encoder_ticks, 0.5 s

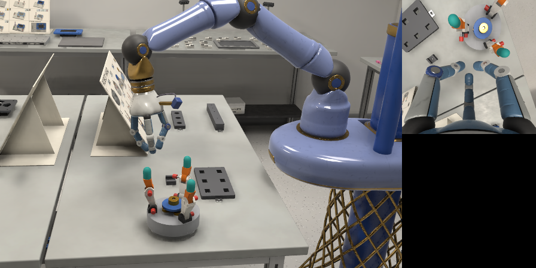R joints 4 51 33 66 -16 75 -4, 593 160 1013, -15 12 -98, 88 47 -8, 19, tips 0 -17 146, 15 9 146, -15 9 146. Torso joints 592. Base. Camera 648 1281 1526, -15 -91 -39, -99 14 4
2096,2630,2420,2795,1865,2900,2004,19,0,-17,146,15,9,146,-15,9,146,592,0,0,2048

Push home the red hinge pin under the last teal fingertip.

2200,2674,2546,2847,1810,2898,1473,20,0,-18,146,15,9,147,-15,9,146,592,0,0,2048
